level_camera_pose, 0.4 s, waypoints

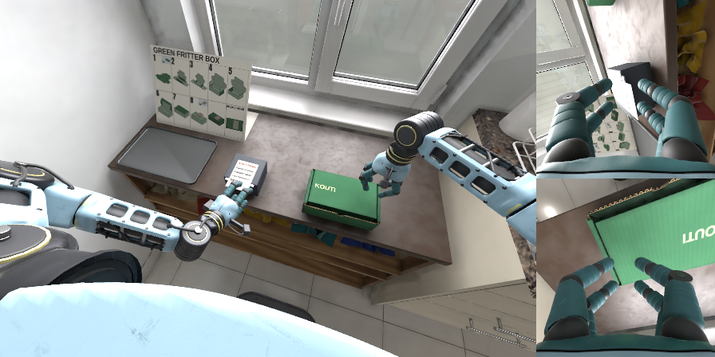R 319 543 335, 1 100 -1, -83 1 55, 26, tips 18 -22 130, 19 20 130, -19 20 130, -19 -19 130. L -81 567 321, 38 48 79, -35 87 -35, 33, tips 18 24 131, 19 -25 131, -19 -25 131, -19 25 131. Base. Head 17 56. Camera 1407, 0 83 56, 100 0 0
R580636334501600499417501555026t500500500i500500500m500500500r500500500 L480642330538548579465587465033t500500500i500500500m500500500r500500500 B500500500 E500500

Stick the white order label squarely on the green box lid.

R586635335500600500404500529021t500502500i500501501m500500501r500499501 L471646329528542586487591460022t500494499i500509498m500509498r500492498
